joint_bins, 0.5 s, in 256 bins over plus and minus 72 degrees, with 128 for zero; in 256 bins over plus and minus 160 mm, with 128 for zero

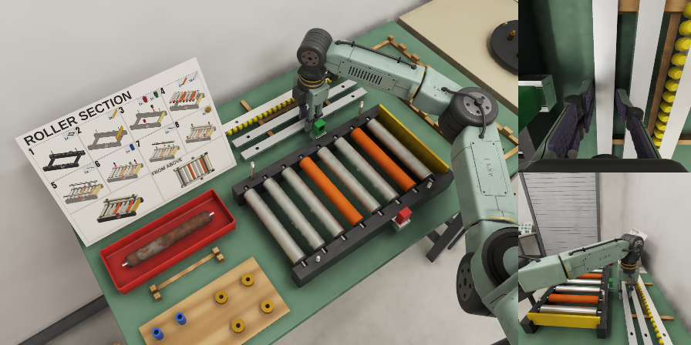R joints 42 97 -85 76 96 -97 -56, 827 -41 884, 0 -1 -100, 100 0 0, 31. Torso joints 621. Base. Camera 236 486 1815, 46 -29 -84, -55 -84 -2

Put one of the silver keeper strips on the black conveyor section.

128 128 128 128 128 128 128 25 128 128 128 128
